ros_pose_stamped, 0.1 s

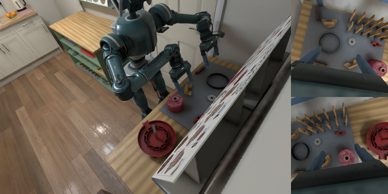R 457 -89 1074, 42 -1 -91, -3 -100 0, 93. L 462 200 1064, 42 -1 -91, -3 -100 0, 110. Base. Camera 758 -596 1701, -52 38 -76, 73 67 -16
right_pose: {position: {x: 0.4567, y: -0.0894, z: 1.0744}, orientation: {x: 0.976, y: -0.015, z: 0.216, w: 0.003}}
right_gripper: {position: 0.0926}
left_pose: {position: {x: 0.4620, y: 0.1996, z: 1.0637}, orientation: {x: 0.976, y: -0.016, z: 0.216, w: 0.003}}
left_gripper: {position: 0.1100}
base: {forward: 0.0000, left: 0.0000, turn_left: 0.000}

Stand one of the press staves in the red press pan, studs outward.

right_pose: {position: {x: 0.4841, y: -0.0656, z: 1.0654}, orientation: {x: 0.976, y: -0.015, z: 0.216, w: 0.003}}
right_gripper: {position: 0.0802}
left_pose: {position: {x: 0.4619, y: 0.1997, z: 1.0635}, orientation: {x: 0.976, y: -0.016, z: 0.216, w: 0.004}}
base: {forward: 0.0000, left: 0.0001, turn_left: 0.000}
